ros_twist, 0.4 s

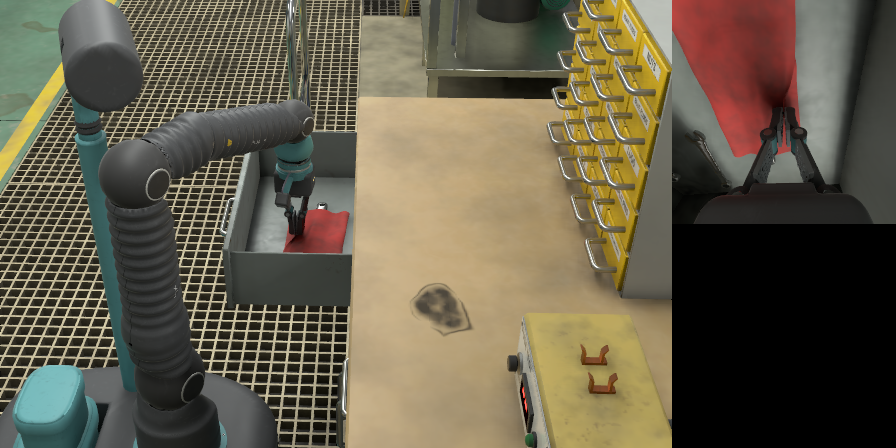R 265 309 27, 0 0 -100, -99 12 0, 2. Camera 402 -1144 1044, -3 82 -57, 100 4 0

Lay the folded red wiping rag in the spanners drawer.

twist: {linear: {x: -0.008, y: -0.017, z: 0.033}, angular: {x: 0.00, y: 0.00, z: 0.17}}
gripper: {position: 0.000}
